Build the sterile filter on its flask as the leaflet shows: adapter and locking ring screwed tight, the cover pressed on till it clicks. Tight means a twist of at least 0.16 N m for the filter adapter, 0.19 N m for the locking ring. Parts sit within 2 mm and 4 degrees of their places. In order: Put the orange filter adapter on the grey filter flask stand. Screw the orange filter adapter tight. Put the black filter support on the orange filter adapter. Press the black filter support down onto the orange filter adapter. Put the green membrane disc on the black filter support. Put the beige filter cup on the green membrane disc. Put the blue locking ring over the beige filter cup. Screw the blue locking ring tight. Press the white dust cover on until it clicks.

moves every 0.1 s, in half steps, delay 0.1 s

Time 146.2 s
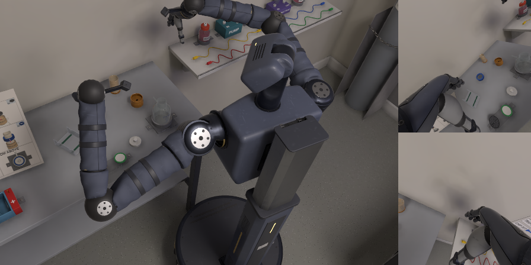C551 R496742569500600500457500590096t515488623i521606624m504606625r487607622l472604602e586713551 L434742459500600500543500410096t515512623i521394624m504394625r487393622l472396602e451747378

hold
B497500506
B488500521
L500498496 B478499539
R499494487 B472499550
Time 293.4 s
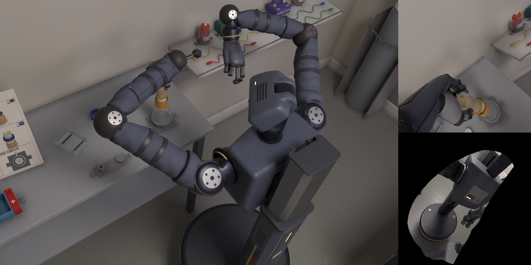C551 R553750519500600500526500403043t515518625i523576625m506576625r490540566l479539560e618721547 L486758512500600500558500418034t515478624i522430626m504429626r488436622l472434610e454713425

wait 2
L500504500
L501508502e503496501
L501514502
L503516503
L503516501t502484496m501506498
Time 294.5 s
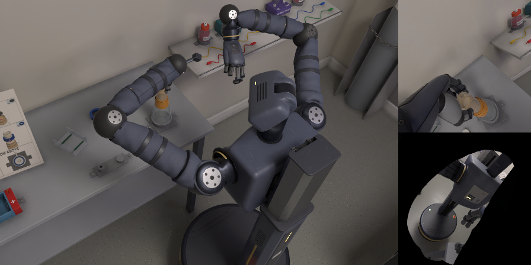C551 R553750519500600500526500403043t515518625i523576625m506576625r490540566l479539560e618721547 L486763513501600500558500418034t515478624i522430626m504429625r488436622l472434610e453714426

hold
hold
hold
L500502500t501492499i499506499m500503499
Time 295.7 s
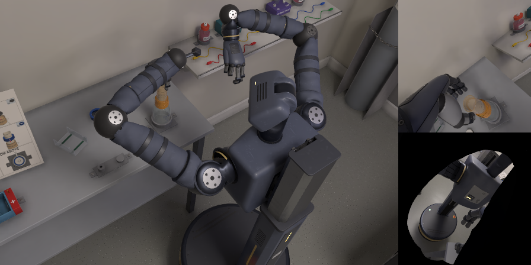C551 R553750519500600500526500403043t515518625i523576625m506576625r490540566l479539560e618721547 L484755513500600500558501419059t515490625i522416626m504416626r488418622l471415610e454712425

L399502507499490498500t500519498i500482498m500481499r500479499
L379530506500486500500t500510498m500489499l501492496
L377546505500486500500i499498499l500494497
L382554507500484500500m500499500
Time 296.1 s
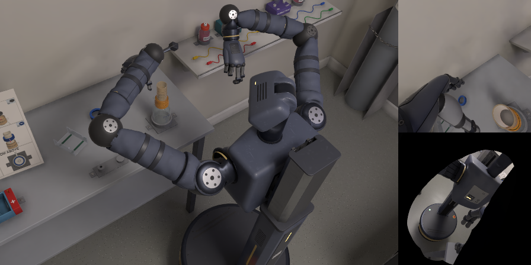C551 R553750519500600500526500403043t515518625i523576625m506576625r490540566l479539560e618721547 L462757514500600500565500424096t515512623i522394624m504394625r488394622l472398604e451716420

L388562505501482502500e484534492
L392570505501482502500e487532495
L396576506501482502500e488534503
L405584506501484502500
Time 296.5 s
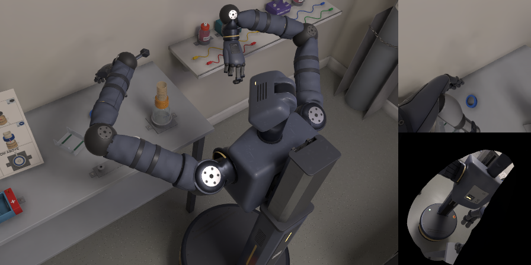C551 R553750519500600500526500403043t515518625i523576625m506576625r490540566l479539560e618721547 L437771515501600500574499433096t515512623i521395624m504394625r488393622l472396602e447724418

L418586506501486502500
L439584503501488502500
L458578504501492502500
L477564503503494501500e496522510
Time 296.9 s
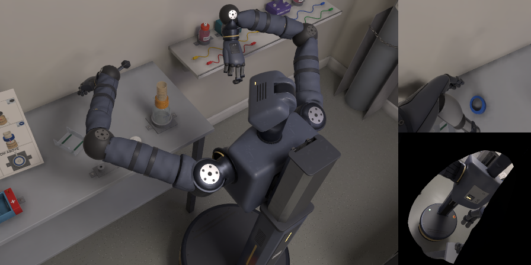C551 R553750519500600500526500403043t515518625i523576625m506576625r490540566l479539560e618721547 L421789516500600499580500440096t515512623i521395624m504394625r488393622l472396602e444733420

L490550502
L496536502500498500500
L498524501500498500500
L498512501
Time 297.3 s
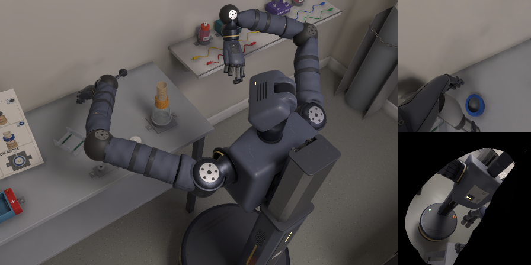C551 R553750519500600500526500403043t515518625i523576625m506576625r490540566l479539560e618721547 L419799516500600500582500442096t515512623i521395624m504394625r488393622l472396602e444737422

L499508498
hold
hold
hold
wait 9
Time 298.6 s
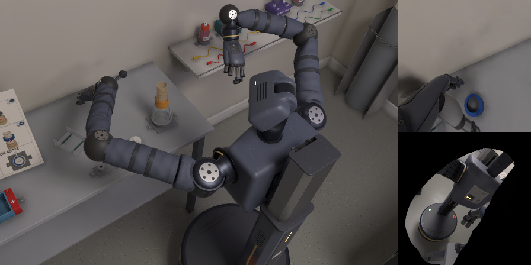C551 R553750519500600500526500403043t515518625i523576625m506576625r490540566l479539560e618721547 L418801516500600500582500443096t515512623i521395624m504394625r488393622l472396602e443738422

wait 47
L502510499t500494501i500504501m500503500r500503500l500502501
L502520499t500484501i500515501m500511500r500511500l500508504
L500528500t500483501i500516501m500513500r500512500l500510505
L500532500t500486500i500513500m500512500r500512500l500511505
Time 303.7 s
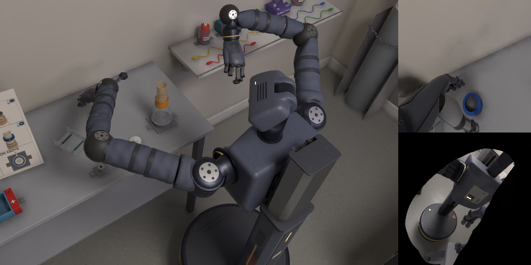C551 R553750519500600500526500403043t515518625i523576625m506576625r490540566l479539560e618721547 L419804516500600500582500443085t515502624i521404625m504400625r488400622l472403606e443739422

L500532500t500486500i500512500m500512500r500512500l500512502
L500524500t500486500i500513500m500512500r500512500l500512501
L500514500t500492500i500512500m500512500r500512500l500511500
L502508499t500500501i501500500m500511500r500511500l500504500
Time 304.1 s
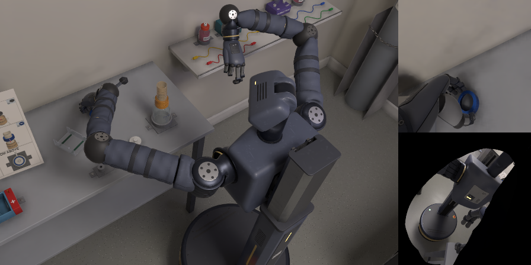C551 R553750519500600500526500403043t515518625i523576625m506576625r490540566l479539560e618721547 L419809516500600500582500443055t515487624i521418625m504416625r488415622l472418609e443742423

Lt500492500i500503500m500498500r500504500l501500500
L499506498t501482498i500507500m500498500r500501500l500498500
Lt502474496i499511499m500499500
Lt502478496m500504499
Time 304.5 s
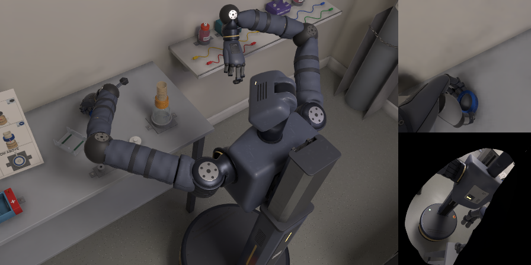C551 R553750519500600500526500403043t515518625i523576625m506576625r490540566l479539560e618721547 L419810516500600500582500443053t515485624i521418626m504416625r488421622l473419609e443742423

Lt502479496i499515498m500507499r500502500l500502500
L500496500m500508499
L500486500e503486501
L502462499500494500500
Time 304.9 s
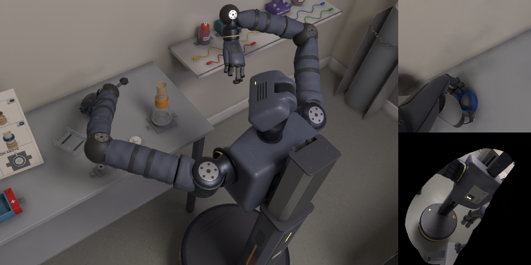C551 R553750519500600500526500403043t515518625i523576625m506576625r490540566l479539560e618721547 L419809516500600500582500443052t515484624i521418626m504416625r488423622l473421609e443742423

L508440499500488500500
L525416498500480500500
L542400498500474500500
L558396498500468500500e518444518
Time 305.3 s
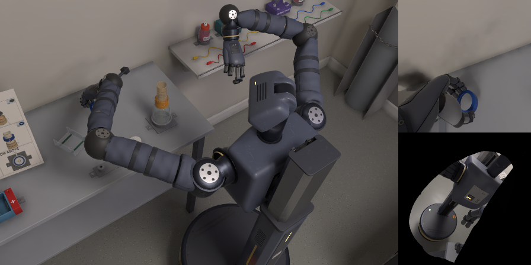C551 R553750519500600500526500403043t515518625i523576625m506576625r490540566l479539560e618721547 L422795516500600501588500452052t515484624i521418626m504416625r488423622l473421609e444736423

L570402497497462499500e525440529
L578410496497458499500e530440537
L582416494498458501500e535444542
L588420494498456501500e540446546
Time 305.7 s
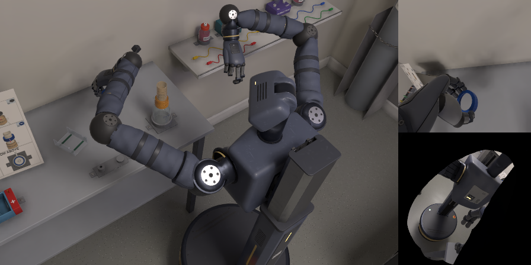C551 R553750519500600500526500403043t515518625i523576625m506576625r490540566l479539560e618721547 L437774515500600501598500479052t515484624i521418626m504416625r488423622l473421609e449724428

L593426494499456498500e544450549
L595430495499456498500e558436547
L597432495497458499500e578414544
L601438493498460501500e592410536
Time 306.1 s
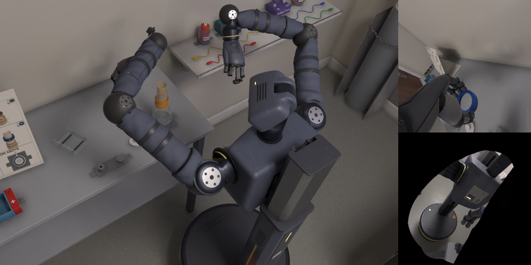C551 R553750519500600500526500403043t515518625i523576625m506576625r490540566l479539560e618721547 L457759514500600501599500512052t515484624i521418626m504416625r488423622l473421609e459712437

L599444494500464500500e596420530
L590458493499472498500e577446525
L578474496499478498500e553472524
L559498495499484498500
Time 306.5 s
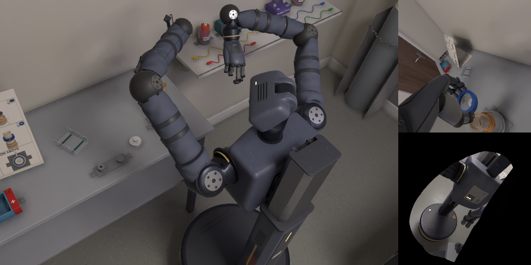C551 R553749519500600500526500403043t515518625i523576625m506576625r490540566l479539560e618721547 L478748513500600501594500535052t515484624i521418626m504416625r488423622l473421609e477696444

L540512499500490500500
L522518500500494500500
L511518500499496498500
L502514499
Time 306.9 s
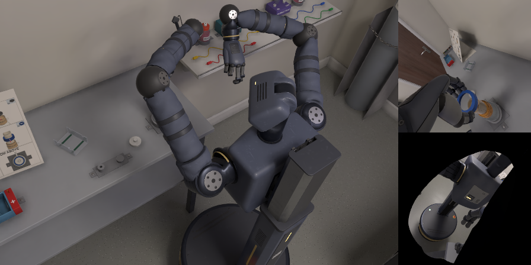C551 R553750519500600500526500403043t515518625i523576625m506576625r490540566l479539560e618721547 L485750512500600501591500542052t515484624i521418626m504416625r488423622l473421609e482695448

L500508500
L500504500
L500502500
hold
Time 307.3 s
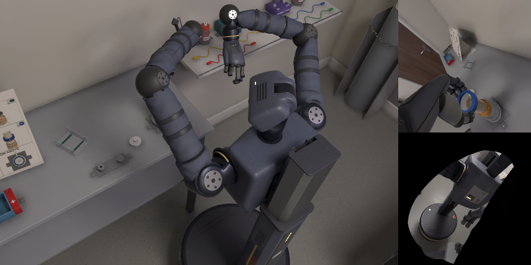C551 R553750519500600500526500403043t515518625i523576625m506576625r490540566l479539560e618721547 L485752512500600500590500543052t515484624i521418626m504416625r488423622l473421609e481695448

Lt500479496
hold
hold
L500504500
L501510502
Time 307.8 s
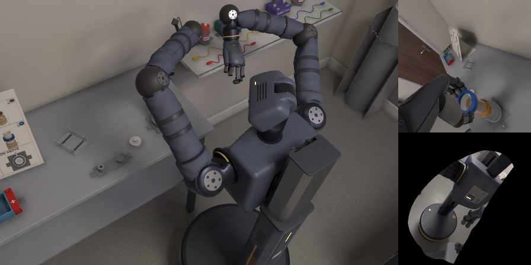C551 R553750519500600500526500403043t515518625i523576625m506576625r490540566l479539560e618721547 L485752512500600500590500543052t514484624i521418626m504416625r488423622l473421609e481695448

L500518504
L500526504
L499532503
L500534500t503479496m501507499
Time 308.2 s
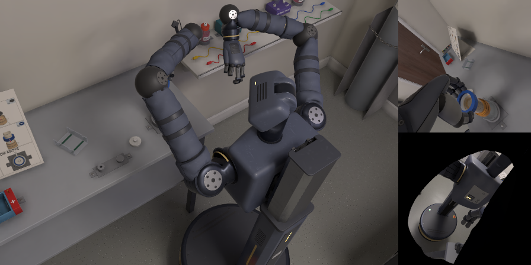C551 R553750519500600500526500403043t515518625i523576625m506576625r490540566l479539560e618721547 L485756513500600500590500543052t514484624i521418626m504416625r488423622l473421609e481697450

L500540500
L500546500e497510510
L500548500
L500544500
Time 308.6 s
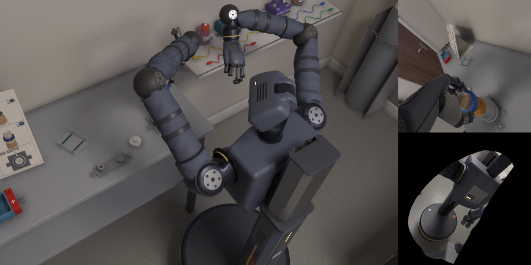C551 R553750519500600500526500403043t515518625i523576625m506576625r490540566l479539560e618721547 L485765513500600500590500543052t515484624i521418626m504416625r488423622l473421609e479700452

L499536498
L499526498
L500516500
L500510500
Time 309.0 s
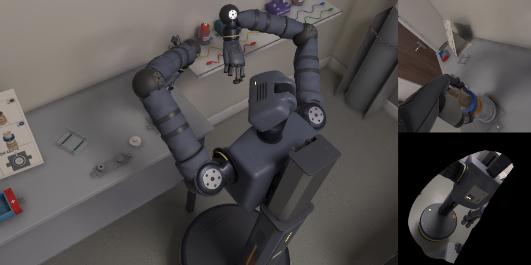C551 R553750519500600500526500403043t515518625i523576625m506576625r490540566l479539560e618721547 L485773513500600500591500543052t515484624i521418626m504416625r488423622l473421609e478702453

L502508499
L500506500
hold
hold
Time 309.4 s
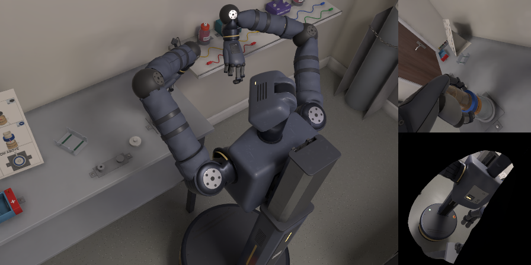C551 R553750519500600500526500403043t515518625i523576625m506576625r490540566l479539560e618721547 L485775513500600500590500543052t515484624i521418625m504417625r488423622l473421609e478703454

L500502500500514500500
L500502500500530500500
L502502499500554500500
L502502499500576500500e470490454
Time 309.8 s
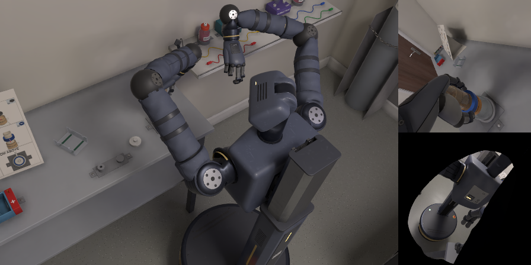C551 R553750519500600500526500403043t515518625i523576625m506576625r490540566l479539560e618721547 L485775513500600500596500528052t515484624i521418625m504417625r488423622l473421609e477703453

L501502497500594500500
L501502497500604500500
L501502497500610500500e433518415
L500502496502612499500
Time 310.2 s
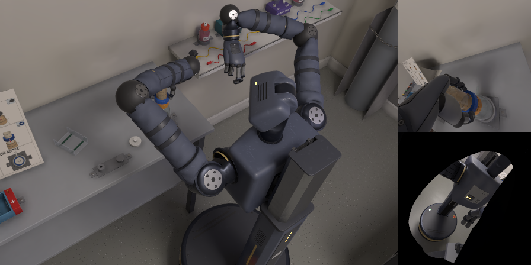C551 R553750519500600500526500403043t515518625i523576625m506576625r490540566l479539560e618721547 L486775513500600499591500458052t515485624i521419625m504417625r488423622l473421609e467702440

L500502496502610499500e433546411
L498502496500606500500
L498502496500598500500
L497502497500590500500
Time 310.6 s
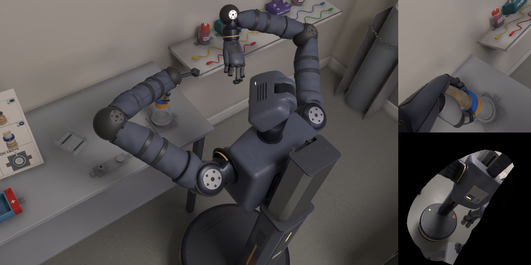C551 R553750519500600500526500403043t515518625i523576625m506576625r490540566l479539560e618721547 L487775512499600500533500406052t516485624i521418625m504417625r488423622l473421609e454711422

L497502497499586498500
L497502499501584497500t499478496m500505499e471566486
L496502500502582499500e470586506
L496502500500586500500e475600528
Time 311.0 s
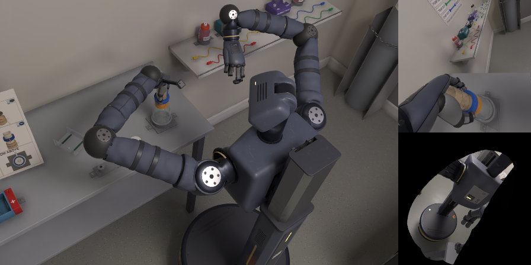C551 R553749519500600500526500403043t515518625i523576625m506576625r490540566l479539560e618721547 L486775511499600500470500405052t516485624i521419625m504417625r488423622l473421609e446724415

L494502500499594498500e487590547
L494502500499602498500
L494502500500608500500
L494502502498612501500
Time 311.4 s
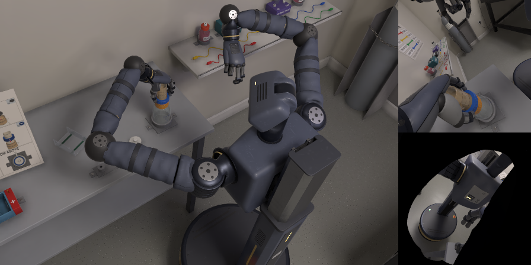C551 R553749519500600500526500403043t515518625i523576625m506576625r490540566l479539560e618721547 L485775511499600501415500447052t516484624i521418625m504417625r488423622l473421609e443741424

L494502502497612499500e536502598
L495502504497612499500e545488594
L496502506498612501500
L498502505498604501500e554478584
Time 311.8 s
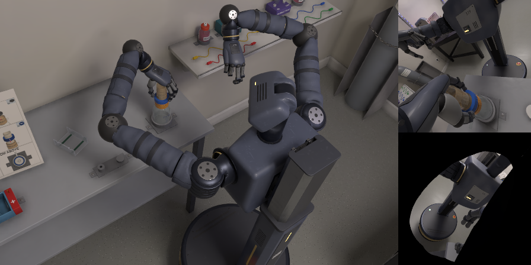C551 R553750519500600500526500403043t515518625i523576625m506576625r490540566l479539560e618721547 L484775511500600501404500528052t515484624i521418625m504416625r488423622l473421609e450743444

L500502504498590501500e551442557
L502502504501580502500e555408540
L502502504501576502500e565400536
L502500504498574501500e571410531
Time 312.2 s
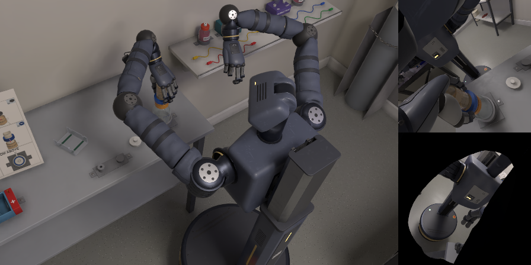C551 R553750519500600500526500403043t515518625i523576625m506576625r490540566l479539560e618721547 L484775512500600501441499581052t515484624i521418625m504417625r488423622l473421609e461732457

L502500504498566501500e562434524
L501500502500548500500e538462515
L501500502500528500500
L500500500500512500500
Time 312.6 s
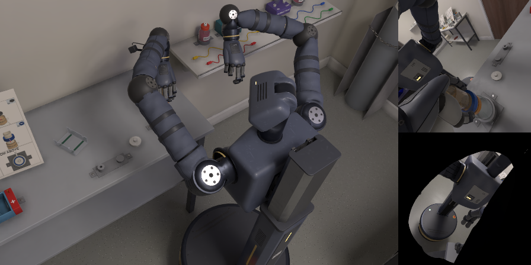C551 R553750519500600500526500403043t515518625i523576625m506576625r490540566l479539560e618721547 L484775512500600500479500598052t515484624i521418625m504417625r488423622l473421609e473718462

hold
hold
L502500499500496500500t500483497i500512499
L502500499500490500500t500494499i500505500m500502500
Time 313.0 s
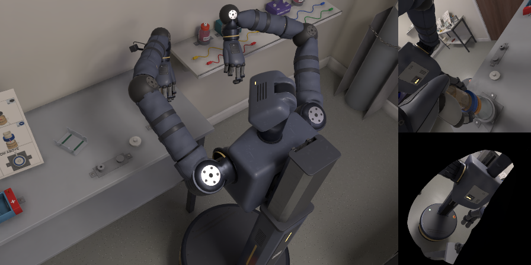C551 R553750519500600500526500403043t515518625i523576625m506576625r490540566l479539560e618721547 L484775512500600500482500598052t515484624i521418625m504417625r488423622l473421609e473717462

L500502500500474500500t500501500i500499500m500499500r500499500l500499500
L502502499500454500500t500502500i499498500m500498500r500498500l500498500
L501502497500424500500t500503500i499497500m500497500r500496500l500496500
L500500496500398500500t501504500i499496500m500496500r500495500l500495500e443518450
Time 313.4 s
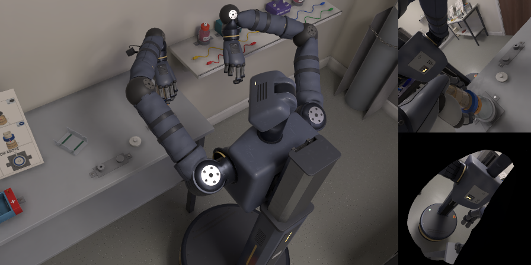C551 R553750519500600500526500403043t515518625i523576625m506576625r490540566l479539560e618721547 L484775512500600500456500590056t514487624i521416625m504415625r488422622l472420609e471718461

L500500494500384500500t501506500i500496500m500496500r500492500l501495500e423534428
L500500494502382499500m500499500e417544413
L500498496502382499500i500501500m500502500e423544402
L503496497502382499500t500501500l500499500
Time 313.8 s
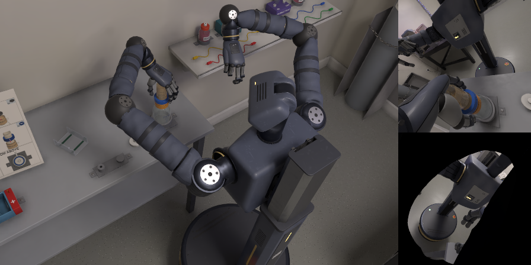C551 R553750519500600500526500403043t515518625i523576625m506576625r490540566l479539560e618721547 L484776511499600500403499526066t515492624i521412625m504411625r488414622l473414609e457725447

L506498498502382499500l500499500
L506498498502384499500l500498500e481470400
L504498500502392499500l499498500
L504498500502400499500e514438434
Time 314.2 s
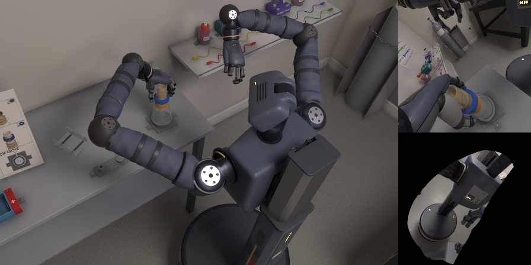C551 R553750519500600500526500403043t515518625i523576625m506576625r490540566l479539560e618721547 L485776511499600499418499443064t515493624i521414626m504414625r488413622l473412609e448724425

L505498502502408499500
L505498502503416501500
L505498502503420501500e568396492
L503498503503426501500
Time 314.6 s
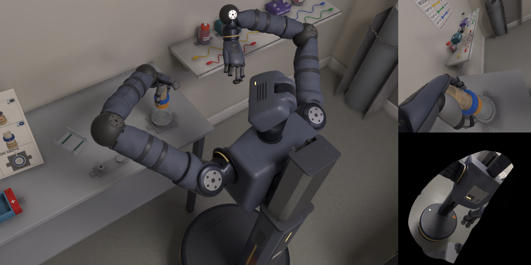C551 R553750519500600500526500403043t515518625i523576625m506576625r490540566l479539560e618721547 L486776512500600499472500404064t515493624i521414626m504414625r488413622l472411609e454710415

L501498502501432502500
L501498502500436500500e588426525
L501498502500436500500e567454527
L498502501500426500500e542476535
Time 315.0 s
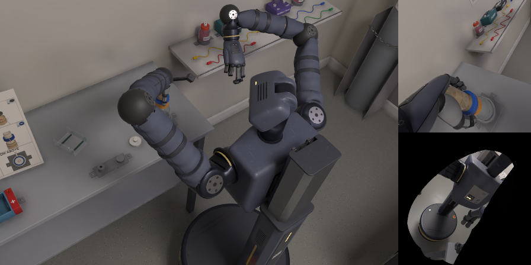C551 R553750519500600500526500403043t515518625i523576625m506576625r490540566l479539560e618721547 L486775512500600500522500402064t515493624i521414626m504414625r488413622l472411609e473689419

L499500503500416500500e521496546
L500500504500406500500e501516560
L499500507500396500500e489536578
L498500505500386500500e498542590
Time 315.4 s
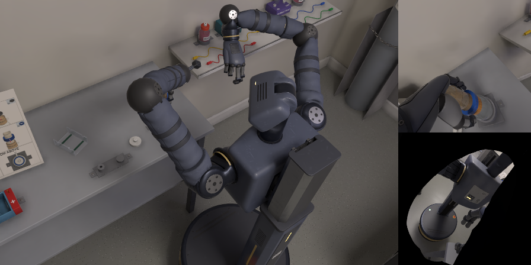C551 R553749519500600500526500403043t515518625i523576625m506576625r490540566l479539560e618721547 L486775513500600500577500436064t515493624i521414626m504414625r488413622l472411609e478687428

L497502503500382500500e508544594
L501502502497390499500e497558588
L500502500497408499500e489560569
L497502499497430499500
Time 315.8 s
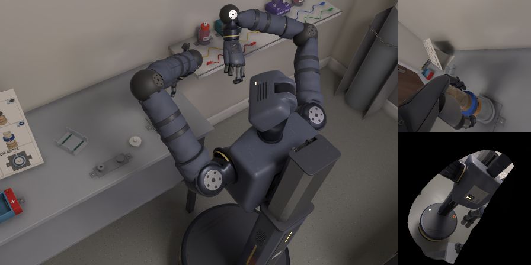C551 R553750519500600500526500403043t515518625i523576625m506576625r490540566l479539560e618721547 L486775514500600501599500513064t515493624i521414626m504414625r488413622l472411609e477697447

L497502499499454498500
L501500497499476498500
L501500497500490500500
hold
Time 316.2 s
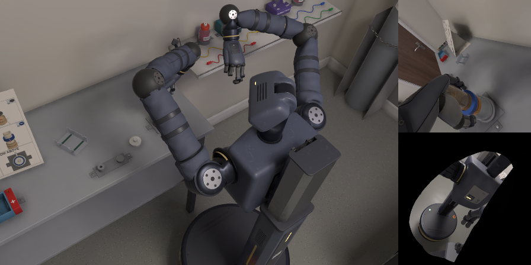C551 R553750519500600500526500403043t515518625i523576625m506576625r490540566l479539560e618721547 L485775513500600500591500542064t515493624i521414626m504414625r488413622l472411609e478703454

hold
hold
L500500500499502498500t500493500i500506500m500507500r500507500l500507500
L500500500499504498500t500498500i500501500m500501500r500505500l500505500
L500500500500508500500t501491500i500504500m500502500r500505500l500505500
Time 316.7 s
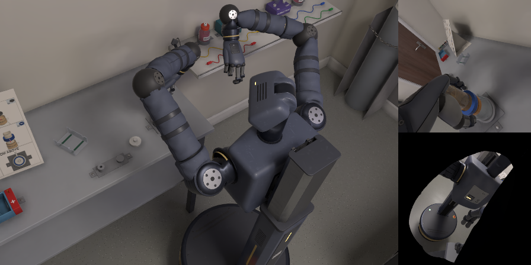C551 R553750519500600500526500403043t515518625i523576625m506576625r490540566l479539560e618721547 L485775513500600500591500542062t515492624i521415626m504415625r488414622l472413609e478703454

L502500499500516500500t500496500i500505500r500505500l500503500
L502498499500530500500t500496500i500505500r500505500l500505500
L502500499500548500500t500499500i500501500r500502500l500502500
L504500498500576500500t500490499i500504500m500503500
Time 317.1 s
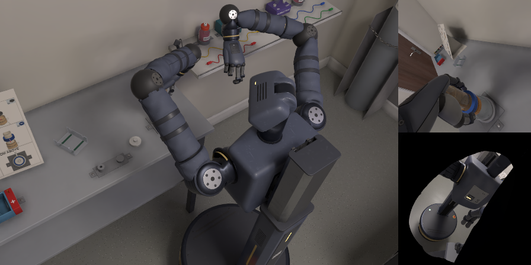C551 R553750519500600500526500403043t515518625i523576625m506576625r490540566l479539560e618721547 L485775513500600500595500530055t516487625i521418626m504416625r488422622l472420609e477702452

L504500498500600500500t500482497i500508499m500505499e451496434
L503500497500612500500t500478496i500511499m500506499
L502500495502616499500e431524410
L500500494502616499500t500478496i500513498m501508499r500502500l500502500
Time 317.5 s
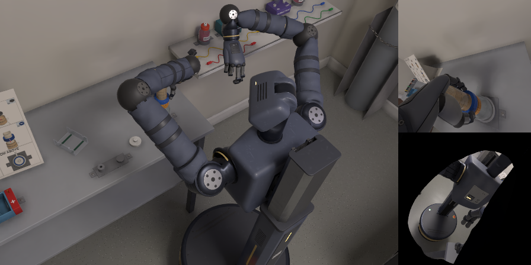C551 R553749519500600500526500403043t515518625i523576625m506576625r490540566l479539560e618721547 L486775513500600499593500462052t516485624i521419625m504417625r488422622l472420609e467703439

L498500494500612500500e432550409
L497500497500604500500t499479496
L497500497502594499500
L497500497502588499500
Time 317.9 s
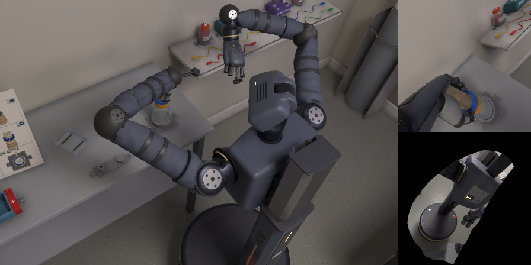C551 R553750519500600500526500403043t515518625i523576625m506576625r490540566l479539560e618721547 L487775512500600499534499406052t517485624i521419625m504417625r488423622l472422609e453712421

L495500498501584497500
L495500498499582498500e470574495
L493500499500584500500
L493500499499586498500
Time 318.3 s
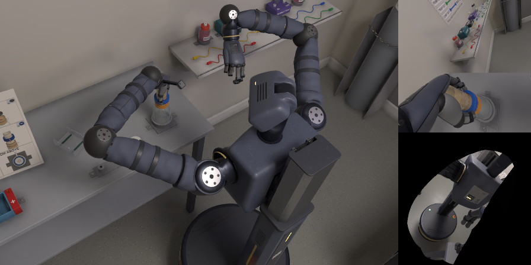C551 R553749519500600500526500403043t515518625i523576625m506576625r490540566l479539560e618721547 L486775511499600500471500404052t517485624i521419625m504417625r488423622l472422609e446726416

L494500500499590498500
L494500500499600498500
L492500501499610498500e515528585
L493500503497614499500e528518599
